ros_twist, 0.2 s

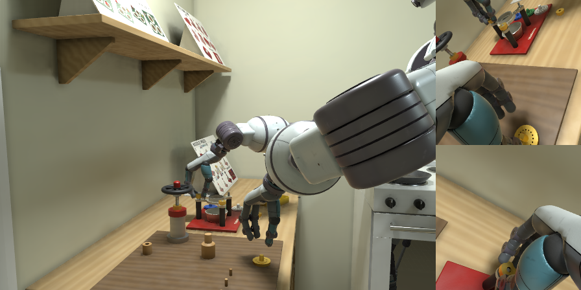R 843 -120 115, 0 1 -100, 100 0 0, 16, tips 21 39 153, 34 75 155, 8 77 154. L 528 151 86, 0 1 -100, -85 53 0, 40, tips 21 -28 153, 34 -88 154, 9 -88 154. Base. Camera 282 1089 457, 37 -92 -12, -93 -37 -1

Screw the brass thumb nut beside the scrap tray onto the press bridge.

right_twist: {linear: {x: 0.005, y: 0.001, z: -0.001}, angular: {x: 0.01, y: 0.01, z: -1.51}}
right_gripper: {position: 0.002}
right_thumb: {thumb_x: 0.000, thumb_y: 0.000, thumb_z: 0.000}
right_index: {index_x: -0.002, index_y: -0.005, index_z: -0.004}
right_middle: {middle_x: 0.000, middle_y: -0.005, middle_z: -0.004}
left_twist: {linear: {x: 0.000, y: 0.000, z: 0.000}, angular: {x: 0.00, y: 0.00, z: 0.00}}
left_gripper: {position: 0.040}
left_thumb: {thumb_x: 0.000, thumb_y: 0.000, thumb_z: 0.000}
left_index: {index_x: 0.000, index_y: 0.000, index_z: 0.000}
left_middle: {middle_x: 0.000, middle_y: 0.000, middle_z: 0.000}
cmd_vel: {linear: {x: 0.000, y: 0.000}, angular: {z: 0.00}}
